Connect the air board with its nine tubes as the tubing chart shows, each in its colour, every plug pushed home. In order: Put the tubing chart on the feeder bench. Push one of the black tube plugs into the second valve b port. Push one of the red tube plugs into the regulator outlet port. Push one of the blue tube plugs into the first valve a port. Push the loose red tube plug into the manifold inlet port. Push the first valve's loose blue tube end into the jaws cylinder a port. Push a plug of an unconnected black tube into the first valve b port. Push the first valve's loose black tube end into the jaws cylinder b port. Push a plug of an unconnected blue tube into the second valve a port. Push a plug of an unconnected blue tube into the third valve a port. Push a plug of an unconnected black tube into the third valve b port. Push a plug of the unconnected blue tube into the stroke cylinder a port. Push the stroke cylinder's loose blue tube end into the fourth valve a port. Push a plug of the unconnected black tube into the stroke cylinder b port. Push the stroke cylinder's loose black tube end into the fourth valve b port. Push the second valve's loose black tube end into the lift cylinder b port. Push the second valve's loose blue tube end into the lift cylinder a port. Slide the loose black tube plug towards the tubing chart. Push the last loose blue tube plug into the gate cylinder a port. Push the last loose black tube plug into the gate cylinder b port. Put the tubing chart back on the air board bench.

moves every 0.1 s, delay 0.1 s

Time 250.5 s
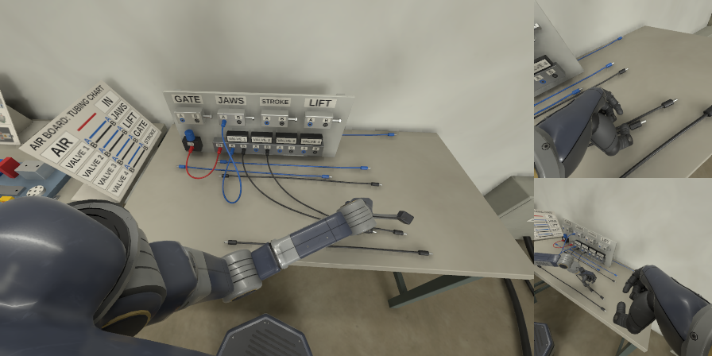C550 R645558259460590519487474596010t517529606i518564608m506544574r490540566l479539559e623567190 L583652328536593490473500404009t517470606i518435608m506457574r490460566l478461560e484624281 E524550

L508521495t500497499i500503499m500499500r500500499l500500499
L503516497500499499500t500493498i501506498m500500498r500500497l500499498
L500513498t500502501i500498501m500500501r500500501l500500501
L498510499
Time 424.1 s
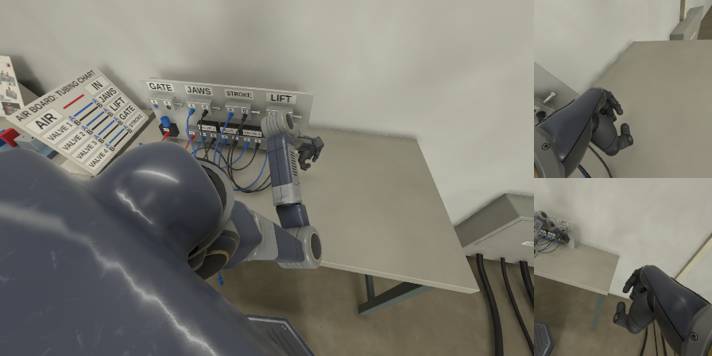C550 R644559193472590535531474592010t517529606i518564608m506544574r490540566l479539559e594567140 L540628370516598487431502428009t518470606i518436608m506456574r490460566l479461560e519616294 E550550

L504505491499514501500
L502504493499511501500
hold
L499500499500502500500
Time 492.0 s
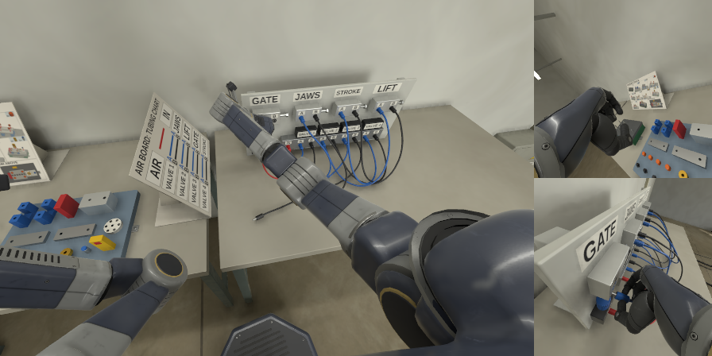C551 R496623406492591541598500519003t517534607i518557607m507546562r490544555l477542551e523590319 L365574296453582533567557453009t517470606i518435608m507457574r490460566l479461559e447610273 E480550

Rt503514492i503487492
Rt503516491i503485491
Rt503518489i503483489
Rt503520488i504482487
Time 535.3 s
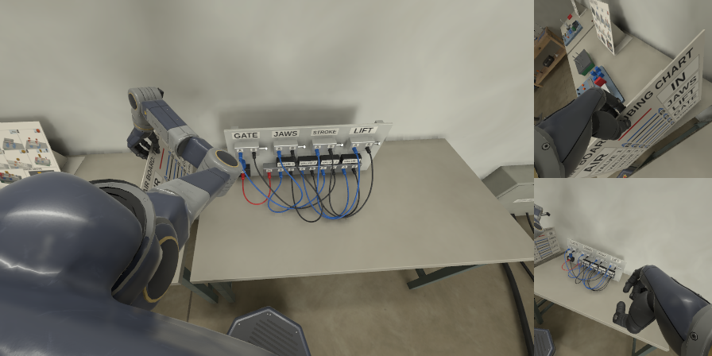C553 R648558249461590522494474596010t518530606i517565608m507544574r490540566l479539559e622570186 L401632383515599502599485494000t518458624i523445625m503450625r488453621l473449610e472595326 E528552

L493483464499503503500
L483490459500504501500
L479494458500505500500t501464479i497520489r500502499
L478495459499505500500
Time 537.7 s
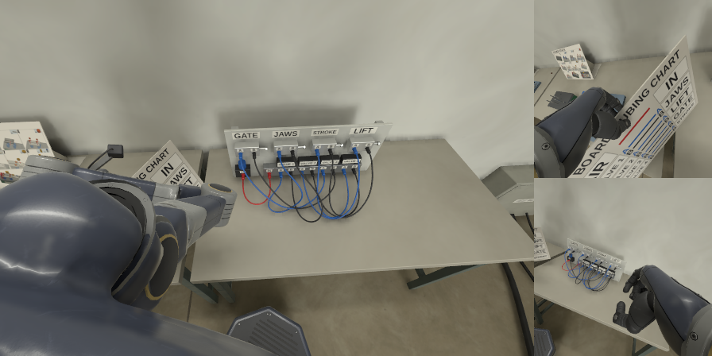C553 R648558249461590522494474596010t518530606i517565608m507544574r490540566l479539559e622570186 L403621327519598503565490425000t517457623i521444625m503450625r488454620l473449610e469611314 E528552

Lt496467481
L499500499
hold
hold
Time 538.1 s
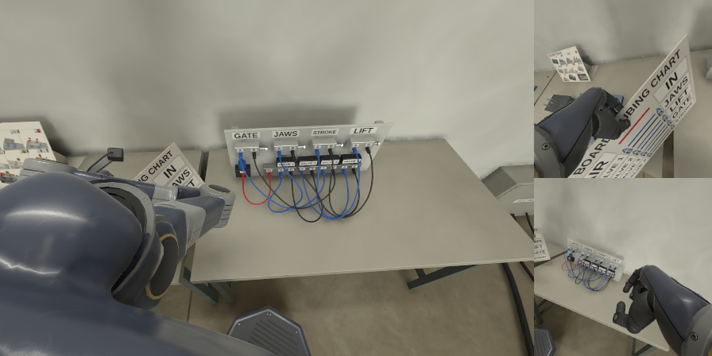C553 R648558249461590522494474596010t518530606i517565608m507544574r490540566l479539559e622570186 L404621326519598503563490423000t517457623i521444625m503450625r488454620l473449610e469611314 E528552

hold
Lt495467481 B500498500
B500493499
B500486498
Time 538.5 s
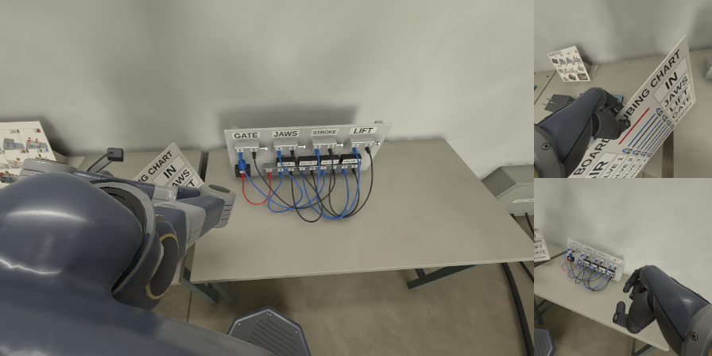C553 R648558249462590522494474596010t518530606i517565608m507544574r490540566l479539559e622570186 L404621326519598503563490423000t517457623i521444625m503450625r488454620l473449610e469611313 E528552

B499478498
B499470497
B499463496
B500458496
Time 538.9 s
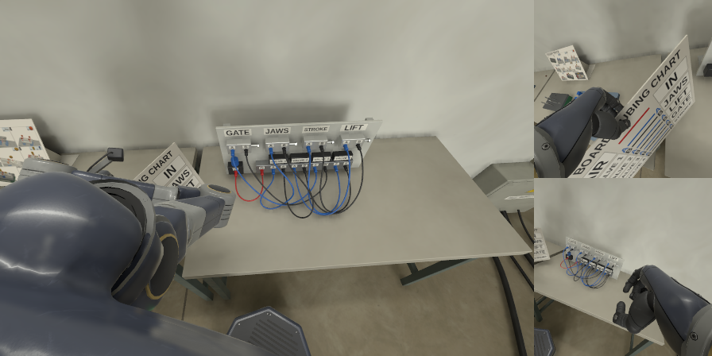C553 R648557249462590522494474596010t518530606i517565608m507544574r490540566l479539559e622570187 L404622326519598503563490423000t516457623i521444625m503450625r488454620l473449610e468611314 E528552

Lt494467481r501503498 B499453496
B499448495
B499445494
B499442494
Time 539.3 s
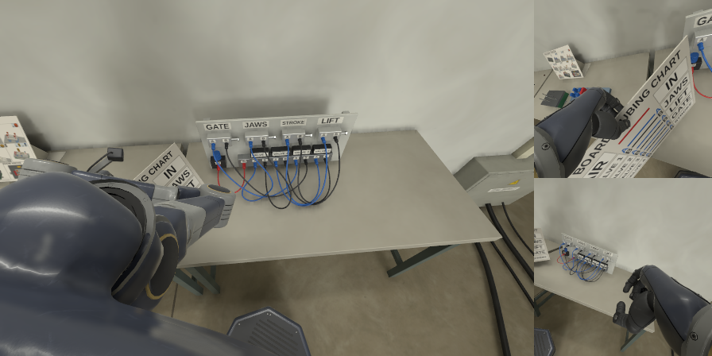C553 R648558249462590522494474596010t518530606i517565608m507544574r490540566l479539559e620570187 L404621326519598503563490423000t516458623i521444625m503450625r489454619l473449610e466611315 E528552

B499440494
B499439494
B498440494
B498441494
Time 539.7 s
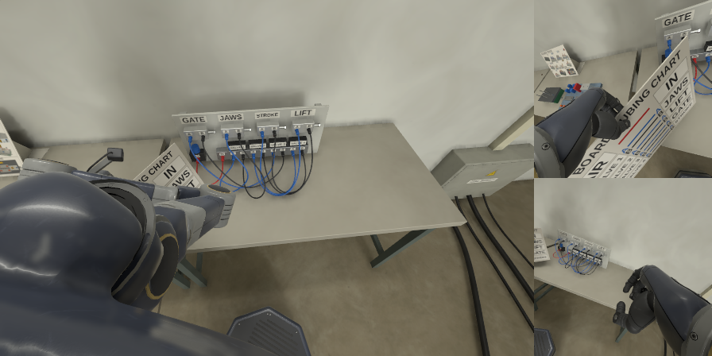C553 R648558249461590522494474596010t518530606i517565608m507544574r490540566l479539559e619570188 L403621326519598503563490423000t516458623i521444625m503450625r489454619l473449610e465611315 E528552

B499443494
B499446494
Li499524487 B499450495
B499454496
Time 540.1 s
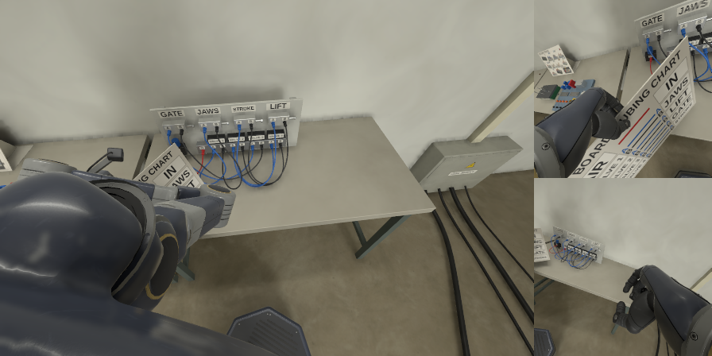C552 R648558249461590522494474596010t518530606i517565608m507544574r490540566l479539559e621570186 L403621326519598503563490423000t516458623i521444625m503450625r489454619l473449610e468611314 E528552

B499460496
B500467496
B500474497
B500480498
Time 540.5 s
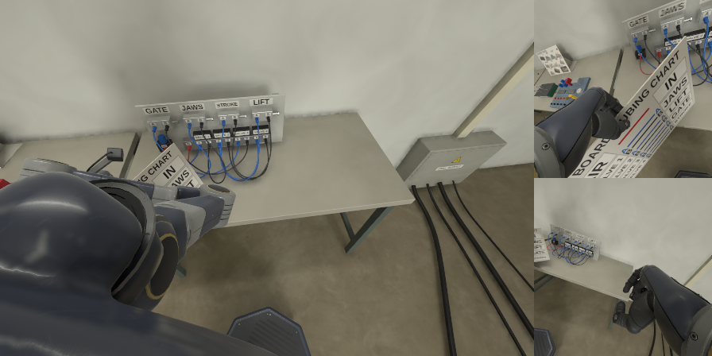C552 R647558249461590522494474596010t518530606i517565608m507544574r490540566l479539559e620570188 L403621326519598503563490423000t516458623i519444625m503450625r489454619l473449610e466611315 E528552

B499488499
B500495500
hold
hold
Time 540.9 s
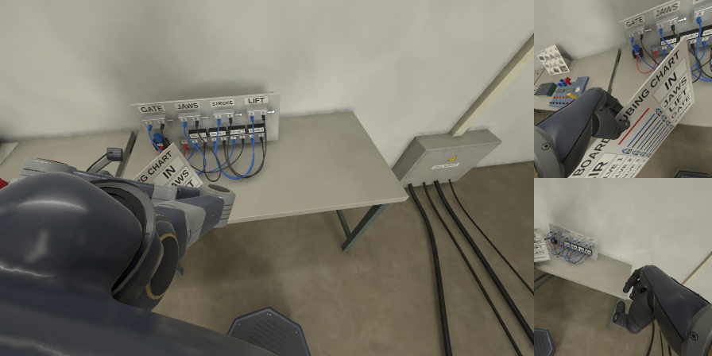C552 R647558249461590522494474596010t518530606i517565608m507544574r490540566l479539559e621570187 L403621326519598503563490423000t516458623i519444625m503450625r489454619l473449610e468611314 E528552

L499499500500501500500
hold
hold
hold
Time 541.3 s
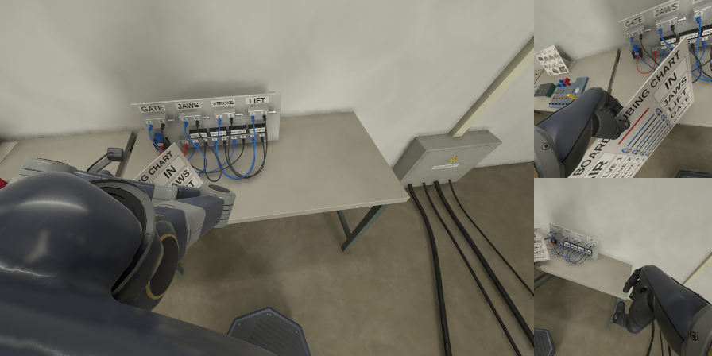C553 R648558249462590522494474596010t518530606i517565608m507544574r490540566l479539559e622570186 L404621326519598503562490423000t516458623i519444625m503450625r489454619l473449610e469611313 E528552

hold
hold
hold
L507501502500504500500
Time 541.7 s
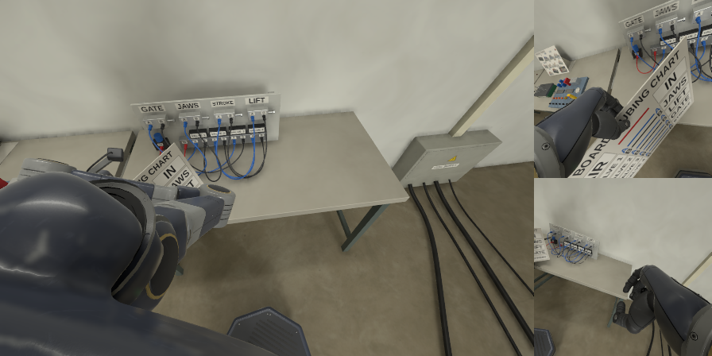C553 R648558249461590522494474596010t518530606i517565608m507544574r490540566l479539559e622570186 L403621326519598503563490423000t516458623i519444625m503450625r489454619l473449610e468611314 E528552

L516502504499509500500
L524502506498513500500
L530501508498516499500
L532502509498517499500
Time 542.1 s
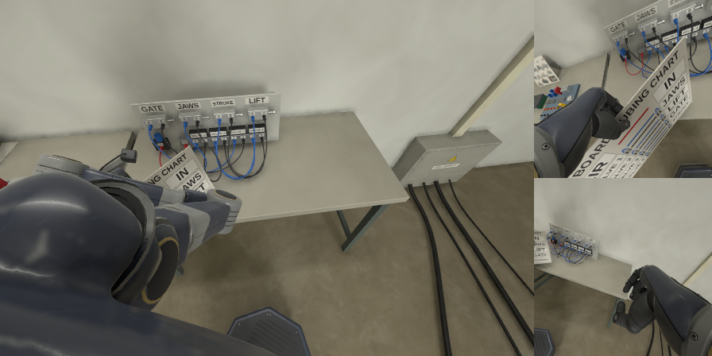C553 R648558249461590522494474596010t518530606i517565608m507544574r490540566l479539559e622570186 L412622328519598497550488414000t516458624i519444625m503450625r489454619l473449610e472613311 E528552

L531502510498517500500
L531502512498516500500e519502490
L533503514498516499500e522498493
L535503517498516499500e522499491
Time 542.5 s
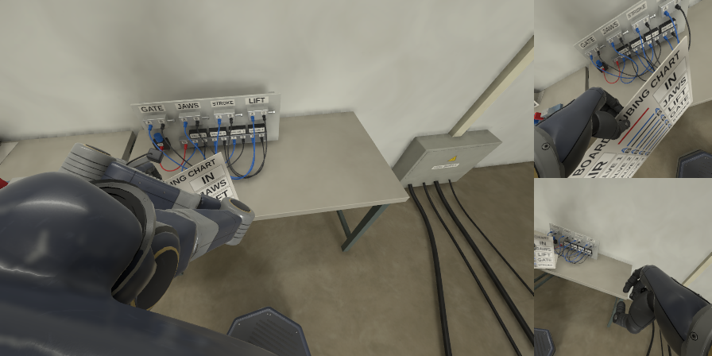C553 R648558249461590522494474596010t518530606i517565608m507544574r490540566l479539559e622570186 L427624333517598489526485405000t516458624i519444625m503450625r489454619l473449610e480616305 E528552

L536502520499515500500i500525487m502511494e519500488
L536502521499514500500e517500489
L534502522499512499500e515499491
L533501523500510499500m503512493e514498493
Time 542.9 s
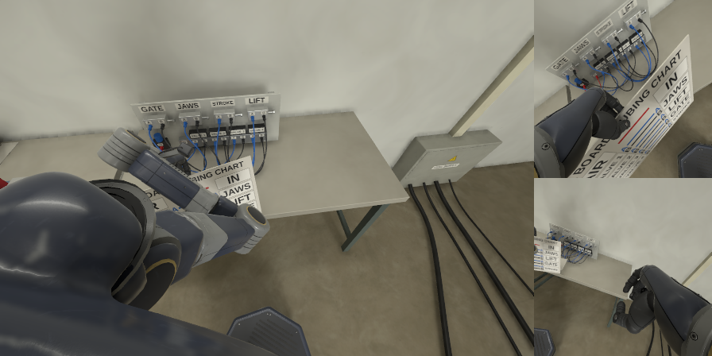C553 R648558249461590522494474596010t518530606i517565608m507544574r490540566l479539559e622570186 L443625342514598483504482402000t516458624i520445625m502450625r489454619l473449610e488615300 E528552

L532501524500510499500e514497494
L531502524500509500500e512496496
L529502524501508500500i499523487m500508496e511495498
L529500525501508499500m499507497
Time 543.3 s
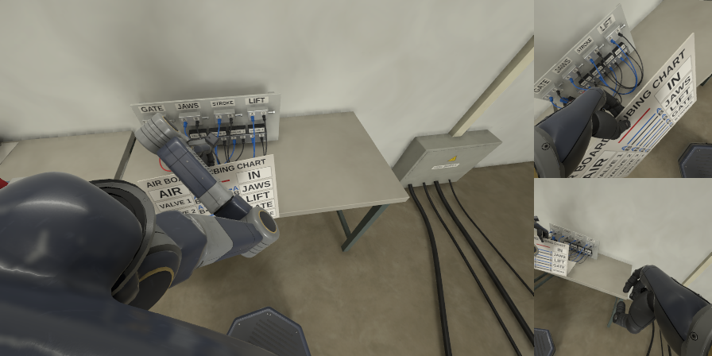C553 R648558249461590522494474596010t518530606i517565608m507544574r490540566l479539559e622570186 L458627353511598481490482402000t516459624i520445624m506449625r489454619l473449610e494614297 E528552

L528500526500507499500
L523501522500507500500
L517501517501505500500i498522488m500509495
L508500509
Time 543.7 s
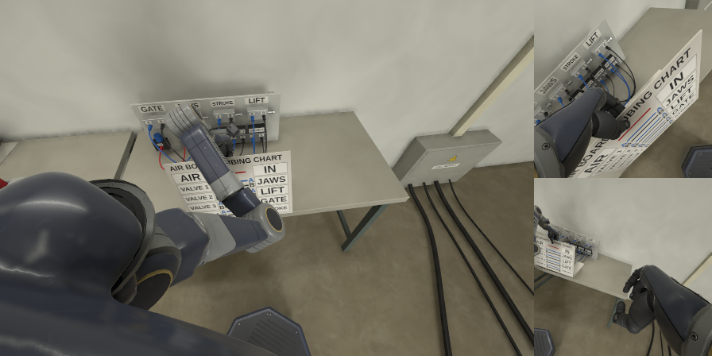C553 R648558249461590522494474596010t518530606i517565608m507544574r490540566l479539559e622570186 L470627363509597479478482404000t515458624i521446624m505449626r488452620l473449610e497611298 E528552

L501499502501501499500
hold
L498499498500500500500
L498499499
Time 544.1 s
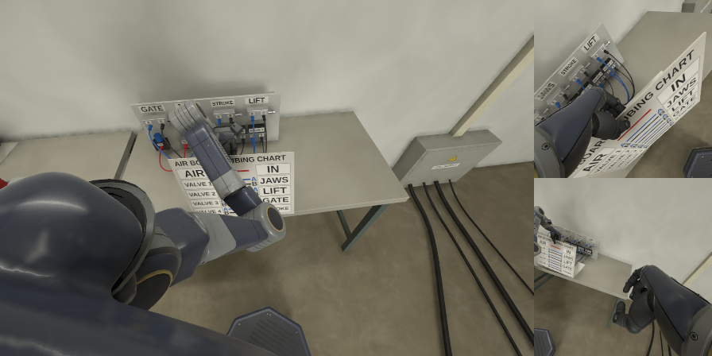C553 R648558249461590522494474596010t518530606i517565608m507544574r490540566l479539559e622570186 L472627365509598480477483404000t515459624i522446624m505449626r488452620l473449610e498611299 E528552

Li497521489r501506496
hold
hold
hold
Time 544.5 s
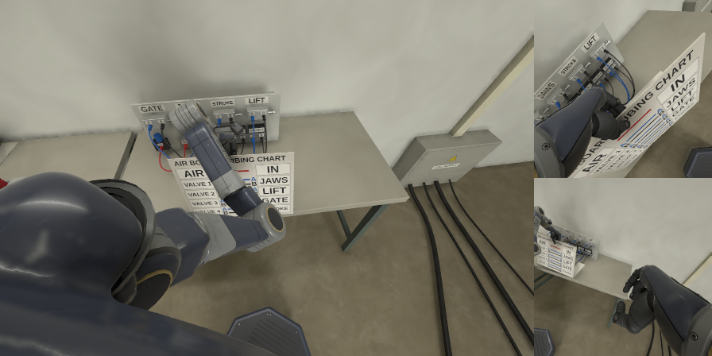C553 R648558249461590522494474596010t518530606i517565608m507544574r490540566l479539559e622570186 L472627365509598480477482404000t515459624i522446624m505449626r489452619l473449610e497611299 E528552

L497498499r500505497
hold
hold
hold
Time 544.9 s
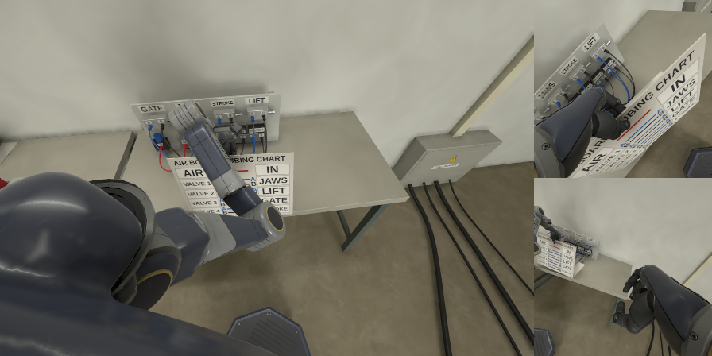C553 R648558249461590522494474596010t518530606i517565608m507544574r490540566l479539559e622570186 L471627365509598480477483404000t515459624i522446624m505449626r488452619l473449610e497611299 E528552

L499505502497496501500
L500511505495493503500
L500514508493492504500
L499515509492491504500
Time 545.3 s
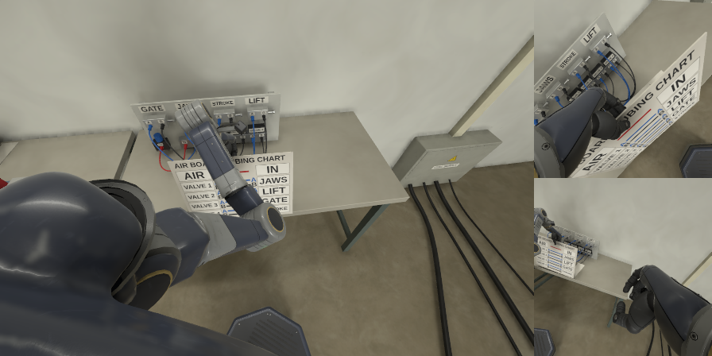C553 R648558249461590522494474596010t518530606i517565608m507544574r490540566l479539559e622570186 L472631367508597475484477404000t515459624i522446624m505448626r488452619l473449610e498611299 E528552

L498514512492494502500
L497512515493498500500
L496510517493500499500
L496510517493500499500
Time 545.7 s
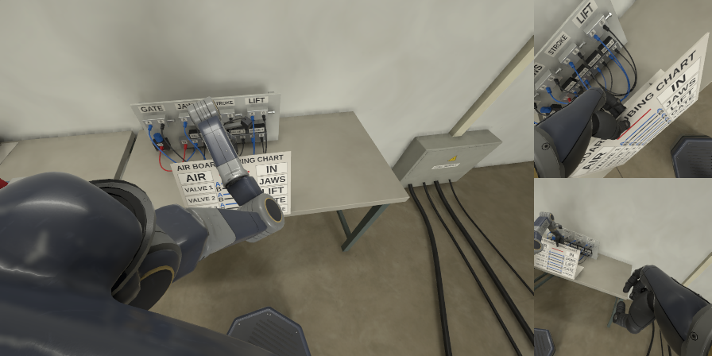C553 R648558249461590522494474596010t518530606i517565608m507544574r490540566l479539559e621570186 L471637372507593464492464407000t515459624i522446624m505448626r488452619l473449610e497608303 E528552

L496510517494500499500
L496510516494500499500
L496508516495500499500
L497505516e494487515
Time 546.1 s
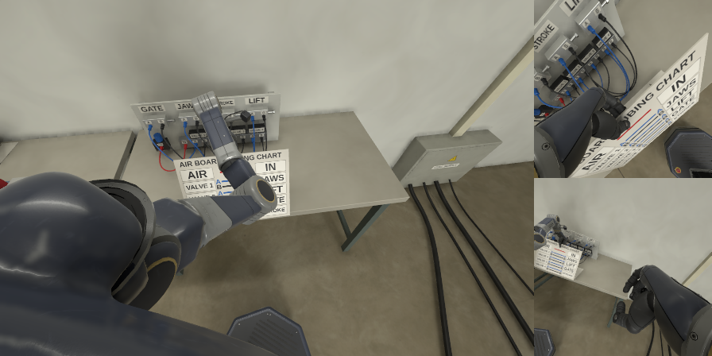C553 R648558249461590522494474596010t518530606i517565608m507544574r490540566l479539559e622570186 L470642380508588454491455411000t515459624i522446624m505449626r488452619l473449610e493603312 E528552

L497501516
L498498517
L497499516500499500500
L496501516
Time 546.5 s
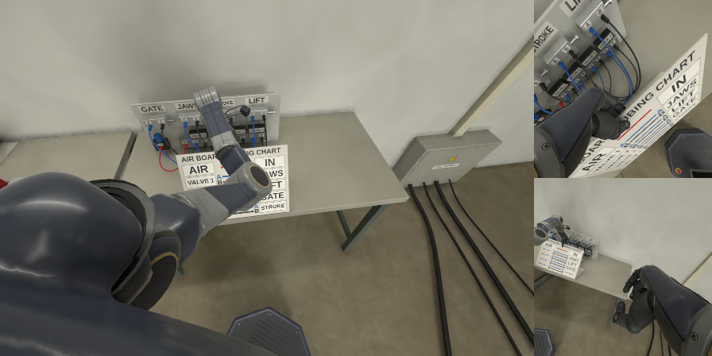C553 R648558249461590522494474596010t518530606i517565608m507544574r490540566l479539559e622570186 L470642387509588453491454412000t515459624i522446624m505449626r488452619l473449610e490598318 E528552

L495500516
L495500516
L496500517t496467481i497521489r502506496
L496500517
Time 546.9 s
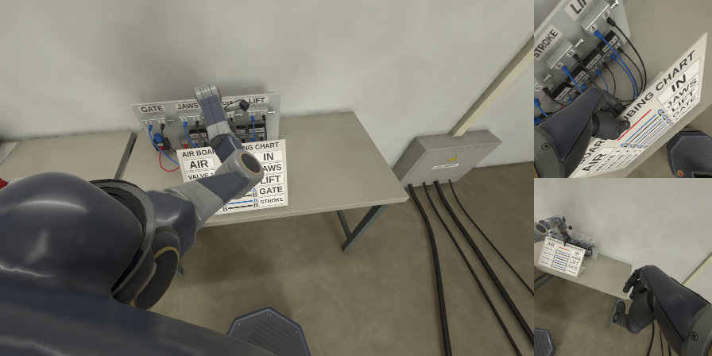C553 R648558249461590522494474596010t518530606i517565608m507544574r490540566l479539559e622570186 L468643395509588453492453412000t515459624i522446624m505449626r488452619l473449610e485593324 E528552

L496500516
L496500516500500500500
L496501515t497466481r500505497
L496501513
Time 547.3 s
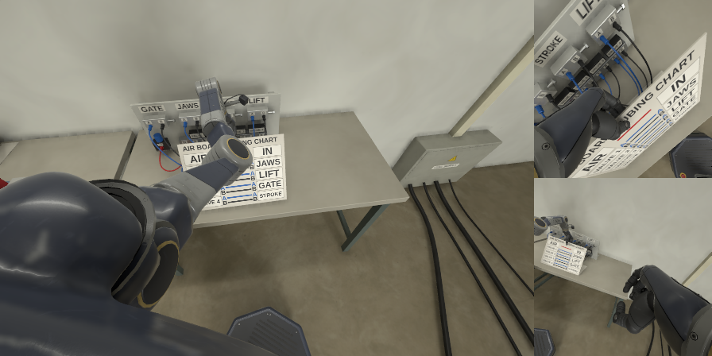C553 R648558249461590522494474596010t518530606i517565608m507544574r490540566l479539559e622570186 L467643402509587452492453412000t515459624i522446624m505449625r489452619l473449610e478587329 E528552

L497501507
hold
hold
L498501504500501499500
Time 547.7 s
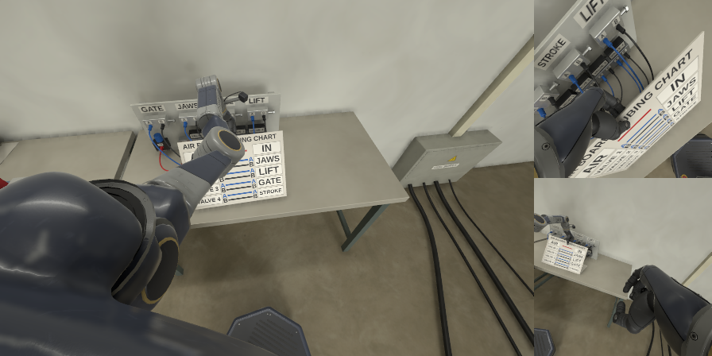C553 R648558249461590522494474596010t518530606i517565608m507544574r490540566l479539559e622570186 L467643406509587452492453412000t515459624i522446624m505449625r488453618l473449610e474584332 E528552

L497501508500502499500
L496501510500502500500
L496501509500502500500
hold
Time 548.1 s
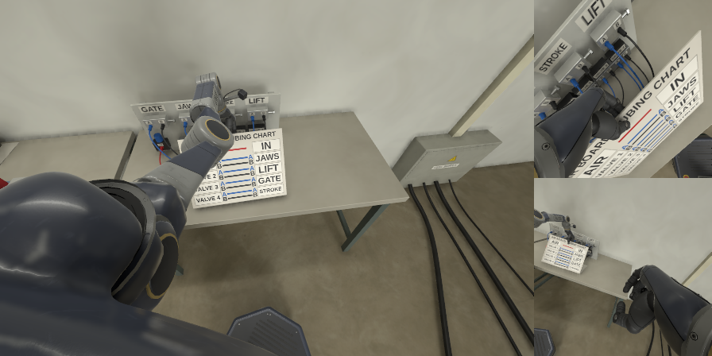C552 R648558249461590522494474596010t518530606i517565608m507544574r490540566l479539559e622570186 L466642409508587452490452413000t515459624i522446624m505449625r488453618l473449610e468579335 E528552

hold
hold
L498503499t498465481r501504498
hold
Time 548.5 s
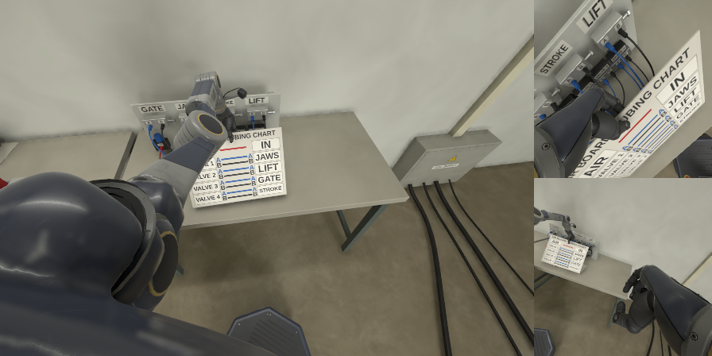C552 R648558249461590522494474596010t518530606i517565608m507544574r490540566l479539559e622570186 L466642410508587452489453413000t515459624i522446624m505449625r488453618l473449610e464576336 E528552

hold
L498499499501500500500
L498496498502501500500
L499498498503502500500
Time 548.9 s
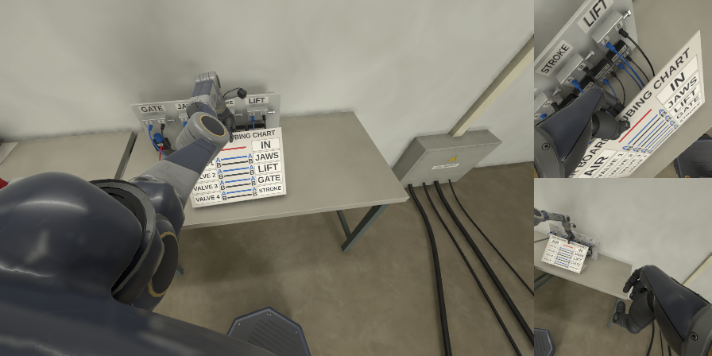C553 R648558249461590522494474596010t518530606i517565608m507544574r490540566l479539559e622570186 L466642410508587452490453412000t515459624i522446624m505449625r489452619l473449610e466577336 E528552

L500500498504502501500
L500500497505502501500
L500501497505501501500
L500504499
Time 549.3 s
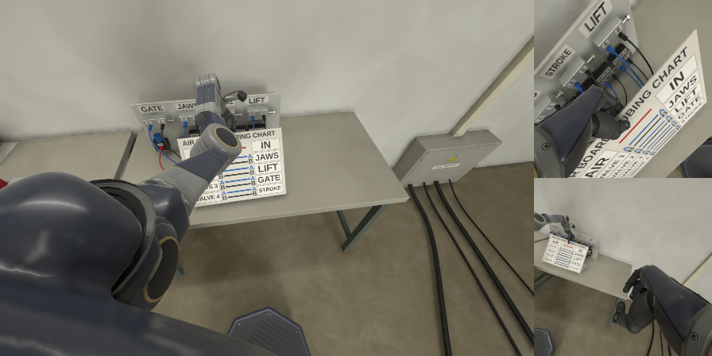C553 R648558249461590522494474596010t518530606i517565608m507544574r490540566l479539559e622570186 L466642409506591458488459410000t515459624i522445624m505449625r489453619l473449610e472582333 E528552

L499506501
L499507501
L499507501499501500500
Lt499465481
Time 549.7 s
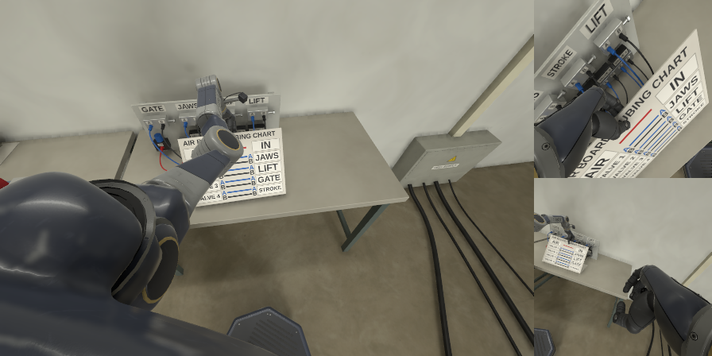C552 R648558249461590522494474596010t518530606i517565608m507544574r490540566l479539559e622570187 L466642411505591459488460409000t515459624i522446624m505450625r489453618l473449610e473583333 E528552

hold
hold
hold
L498500501500500500500
hold
